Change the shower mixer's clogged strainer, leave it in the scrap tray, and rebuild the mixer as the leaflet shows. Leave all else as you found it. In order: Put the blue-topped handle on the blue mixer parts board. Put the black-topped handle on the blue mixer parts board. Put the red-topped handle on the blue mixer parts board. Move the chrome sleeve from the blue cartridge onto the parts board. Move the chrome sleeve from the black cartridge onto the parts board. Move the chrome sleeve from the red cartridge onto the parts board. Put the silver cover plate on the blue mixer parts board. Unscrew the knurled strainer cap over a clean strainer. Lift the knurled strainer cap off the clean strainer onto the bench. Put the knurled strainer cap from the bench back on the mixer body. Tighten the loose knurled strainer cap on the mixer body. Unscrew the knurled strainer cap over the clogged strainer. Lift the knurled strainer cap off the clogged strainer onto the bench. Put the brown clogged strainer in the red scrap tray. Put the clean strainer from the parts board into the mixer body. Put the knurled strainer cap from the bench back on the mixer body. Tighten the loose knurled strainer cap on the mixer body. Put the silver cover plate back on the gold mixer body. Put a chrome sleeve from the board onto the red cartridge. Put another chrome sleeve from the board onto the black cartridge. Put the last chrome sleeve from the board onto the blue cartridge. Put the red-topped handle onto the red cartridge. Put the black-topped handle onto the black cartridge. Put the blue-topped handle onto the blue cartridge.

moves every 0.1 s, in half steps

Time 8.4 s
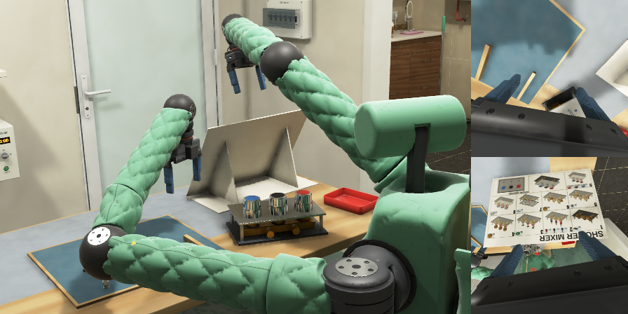C517 R514609767521593469571507570110e535569662 L462657672500600498555502583110e432652561

R546492468505496504500
R553492467505496504500
R557494466505494504500
R565496463505494504500e505476461
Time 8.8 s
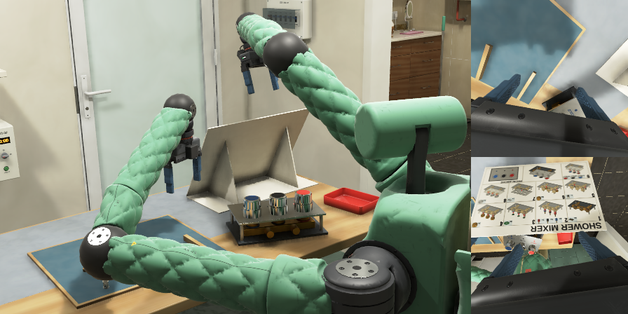C517 R525608761519594474568507573110e536562651 L462657671500600498555502583110e432652561

R567496459505494504500
R573494457506494505500
R572494455506494505500
R576498454505494506500e521470459
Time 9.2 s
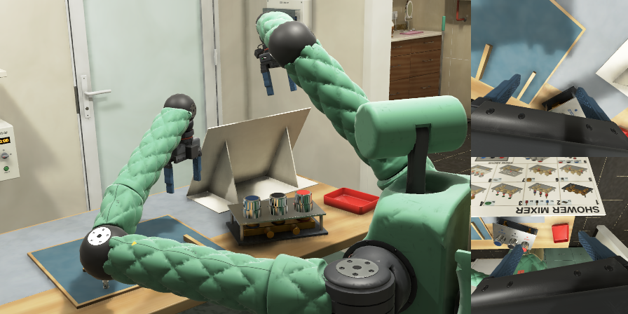C517 R540608752517596478564506576110e539554638 L462657671500600498555502583110e432652561

R579506455506492508500e555446460
R583512454508492507500e575436460
R582518452508492507500e568446460
R578522453506494505500e552462465
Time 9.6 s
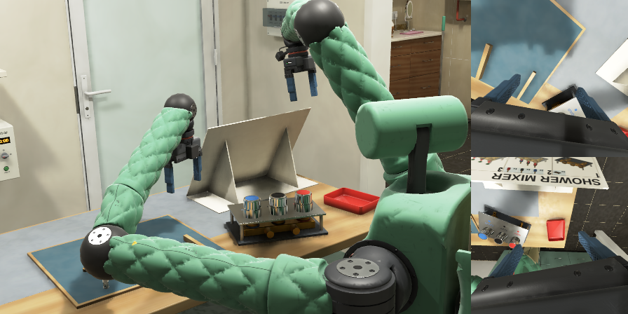C517 R557612743512598484560506580110e554541627 L462657671500600498555502583110e432652561

R578530453506494505500e550468467
R577534456508492507500
R574536458508492507500
R574540458506494505500e526484478 L500496497500500500467
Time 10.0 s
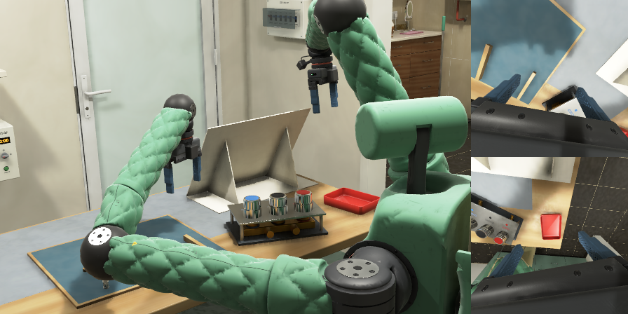C517 R573621735508599489555504583110e565535618 L462657671500600498555502583110e432652561

R570544459506494505500 L508494497500496500500e500490500
R568546463506492505500 L520488497500490500500e498470494
R563546467505494506500e507498492 L536482495501484502500e498452491
R557544469505494506500 L548482493501478502500e501446492
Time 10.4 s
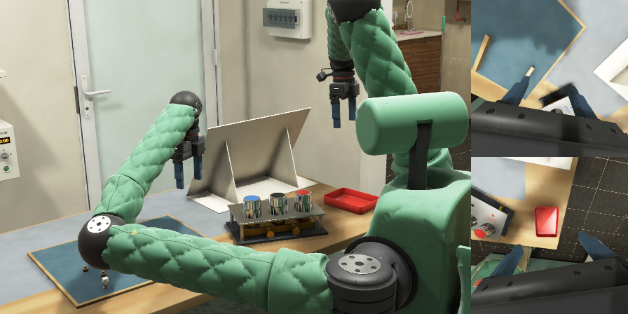C517 R586631728504600493551503586110e571529613 L467655671499600498548502588077e432646560

R552544470506494505500e505514494 L557482492500472500500e505436494
R549532475505494504500e496502498 L565472490502468499500e508416491
R546534475505496504500 L574480488502466499500e511410489
R540528477504496505500e492504506 L580482489502464499500e518404491
